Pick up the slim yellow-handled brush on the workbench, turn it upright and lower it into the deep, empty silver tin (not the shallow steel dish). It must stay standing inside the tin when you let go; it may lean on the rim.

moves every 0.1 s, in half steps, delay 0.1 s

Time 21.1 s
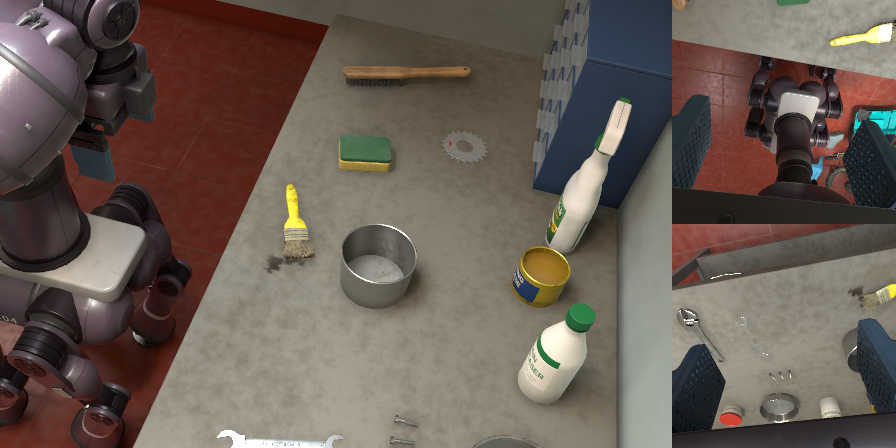C550 R453655401500600500525500597094e400649345 L517653501500600501475501403094e498646576

hold
R510506511500502500500e507492503
R525516528499506497500e525488509
R540528548498516495500e539480515
R553538564499524493500e554476521
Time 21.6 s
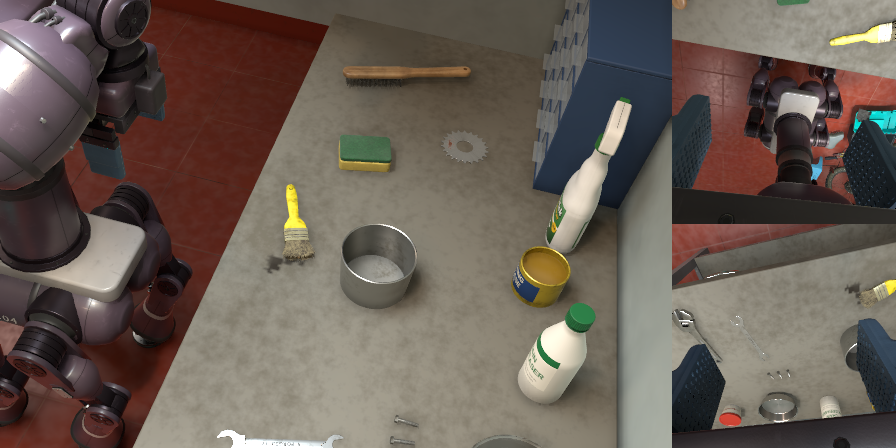C550 R456657405501600500528500596094e402648346 L517653501500600501475501403094e498646576

R557544570497530492500e573488527
R557548575497532492493e589506532
R558554573497530492500e591518535
R557558570495530491495e588522538
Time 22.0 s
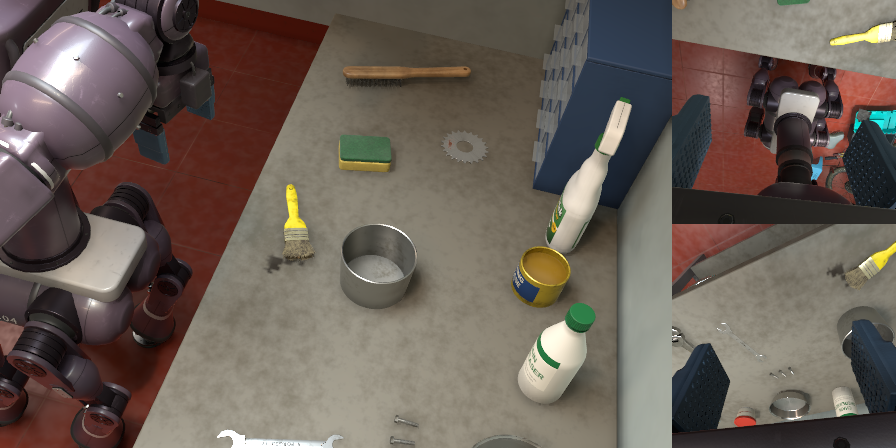C550 R470668422506600496551501586087e423647354 L517653501500600501475501403094e498646576

R551560568495530491500e583520545
R550560565495528491496e571506546
R552564562495528491500e564498548
R551568557495530491495e565510550
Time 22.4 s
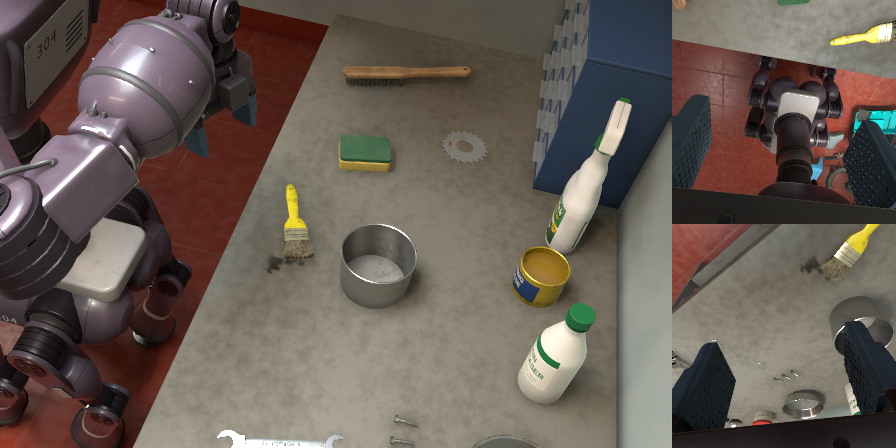C550 R480682436510599490568501573078e439649364 L517653501500600501475501403094e498646576

R550570556494530493500e566526553
R544574559494530493496e565534557
R541578555494530493500e560536559
R541582551493530495495
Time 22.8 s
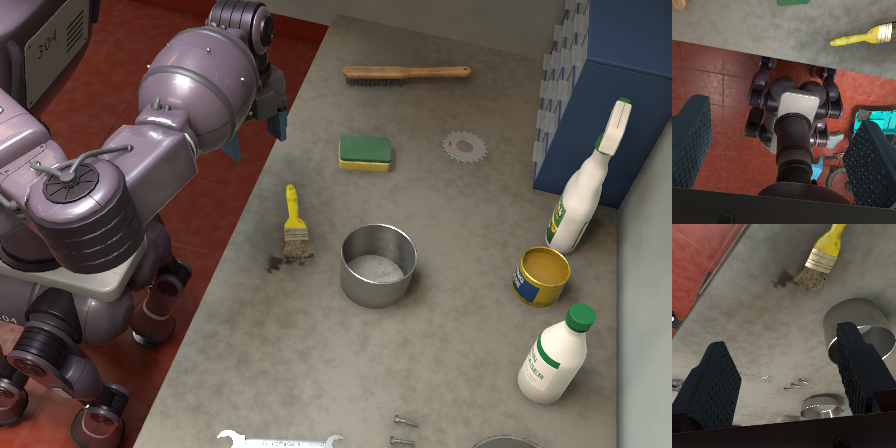C550 R490697448512598482583500556069e453655376 L517653501500600501475501403094e498646576

R544584545493532495500
R542584544492534494495
R535584539491534496500
R527586533491534496496
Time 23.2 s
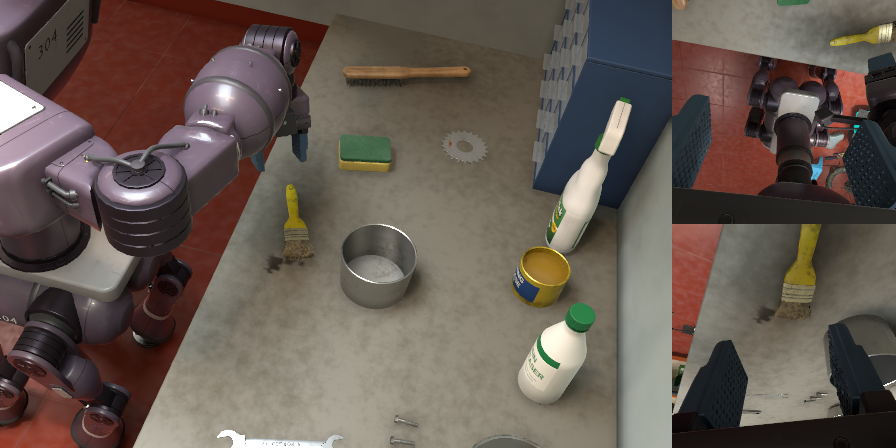C550 R498715457509596473594500535059e463664390 L517653501500600501475501403094e498646576

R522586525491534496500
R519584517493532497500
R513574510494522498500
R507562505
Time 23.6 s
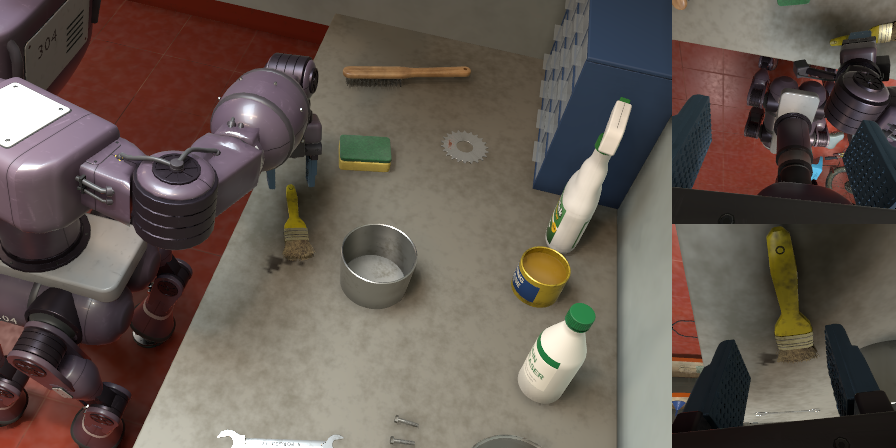C550 R502732461505594466599500513055e467675399 L517653501500600501475501403094e498646576

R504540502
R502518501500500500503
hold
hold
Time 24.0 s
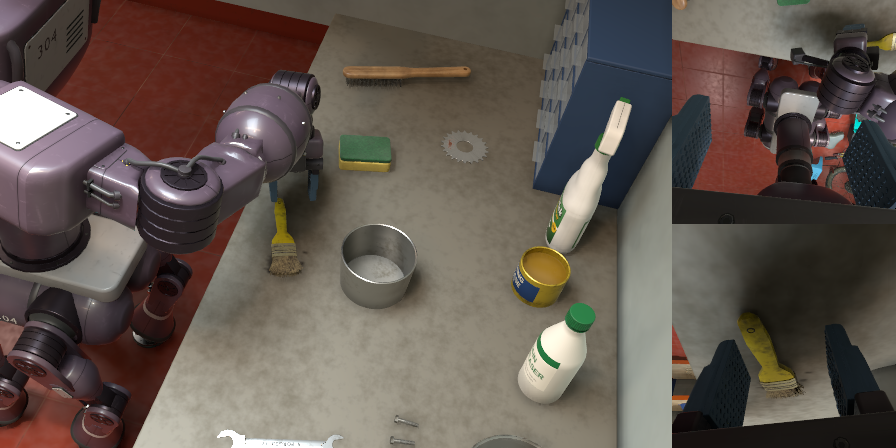C550 R502738462504594466599500513055e468677400 L517653501500600501475501403094e498646576

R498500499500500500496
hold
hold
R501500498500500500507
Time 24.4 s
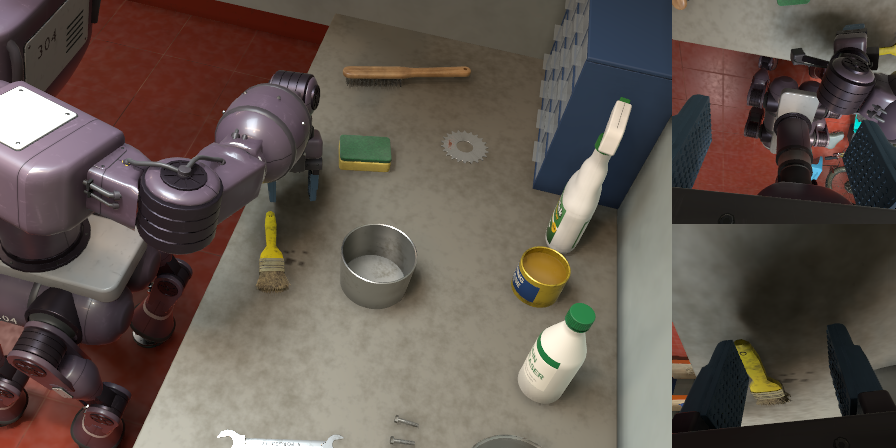C550 R502738462504594466599500513054e468678400 L517653501500600501475501403094e498646576

hold
hold
R494494484500502500500
R483486458500504500500
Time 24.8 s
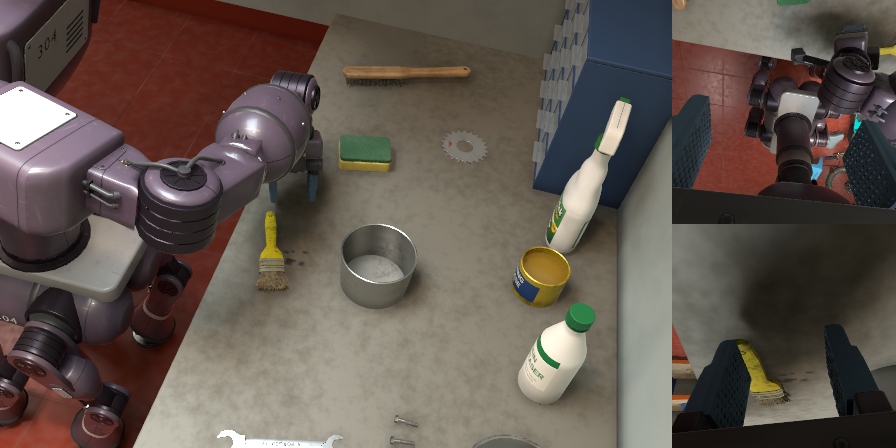C550 R502737460504594466599500512054e467677399 L517653501500600501475501403094e498646576

R474486430500508500500
R466492409500512500500
R468508418502512501500
R479524443502510501500
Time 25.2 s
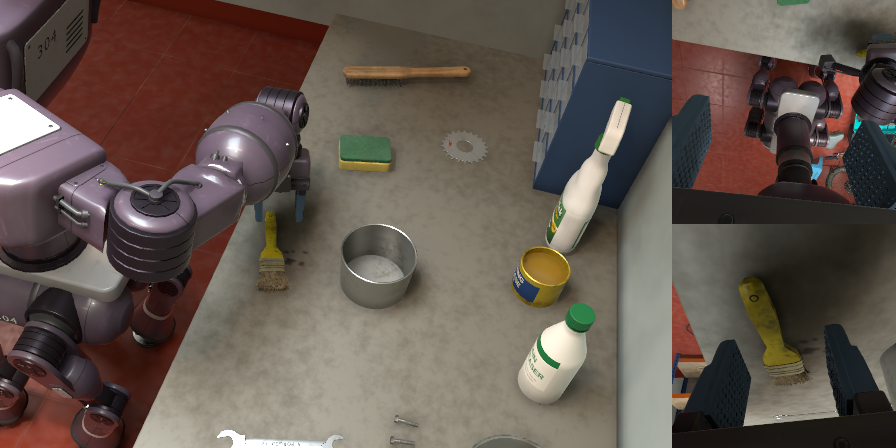C550 R495736444502594466600500505054e459675384 L517653501500600501475501403094e498646576

R490526472500508500500
R498514490
hold
hold
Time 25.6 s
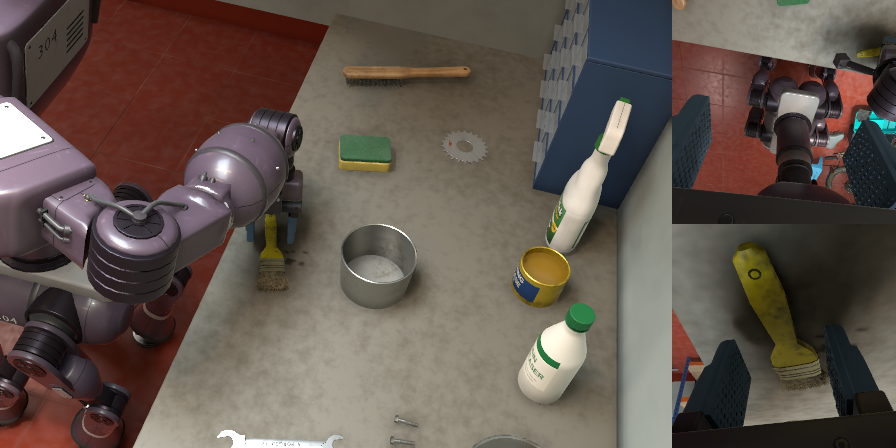C550 R494740440501594466600500501054e457677381 L517653501500600501475501403094e498646576

R500500500500500500492
R500500504500498500500
R500502509500496500500
R500504511500494500500
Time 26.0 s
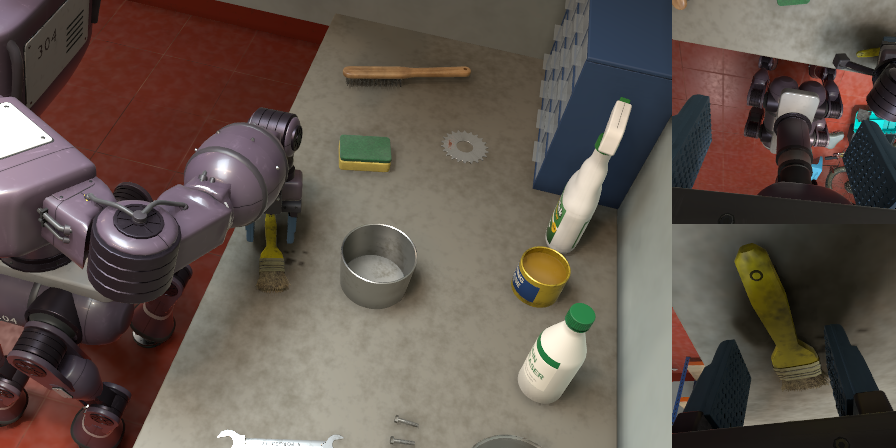C550 R494740441501594466600500503051e457677381 L517653501500600501475501403094e498646576

R500504511
R502504512499496502500
R502504512499494502500
R502504512500494500500
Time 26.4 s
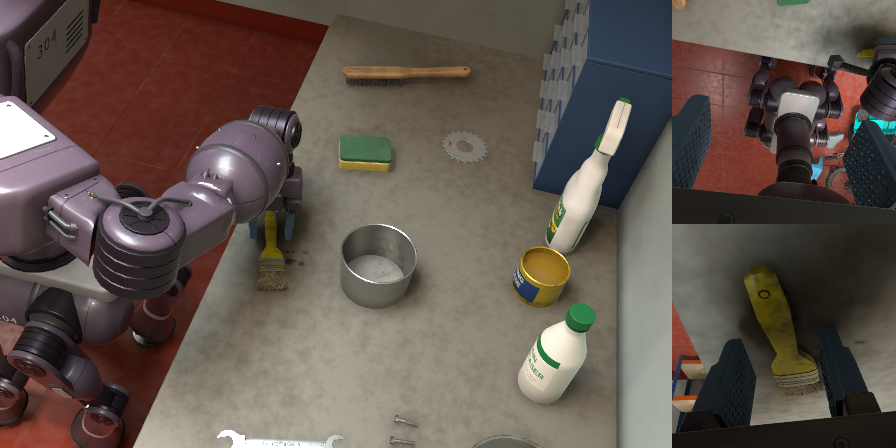C550 R494741443502594466600501507046e459678383 L517653501500600501475501403094e498646576

R500506509501496498490
R500508504
R500512500
R500512500
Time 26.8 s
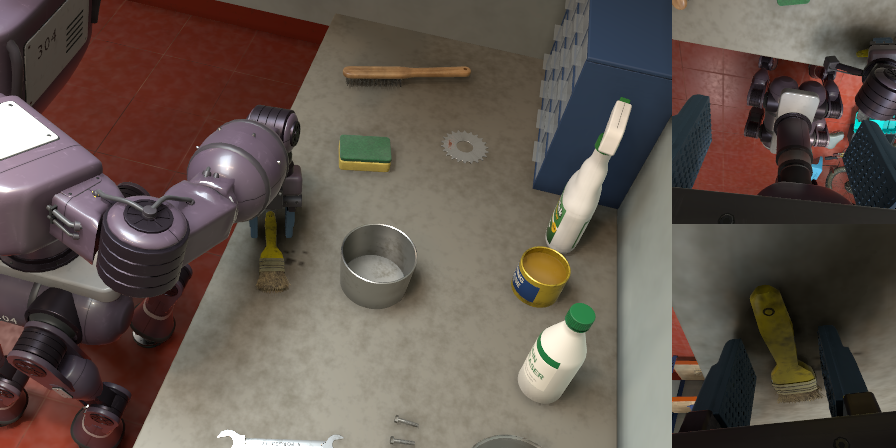C550 R494742444503594466600500508036e459679384 L517653501500600501475501403094e498646576

R500512500
R500500500
hold
hold
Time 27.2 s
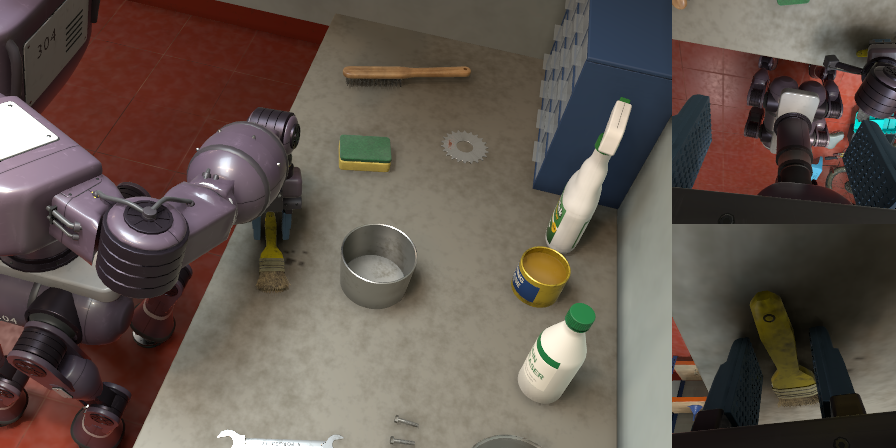C550 R494743444503594466600500508036e459679384 L517653501500600501475501403094e498646576

hold
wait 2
R500500500500500500464
R501498498
hold
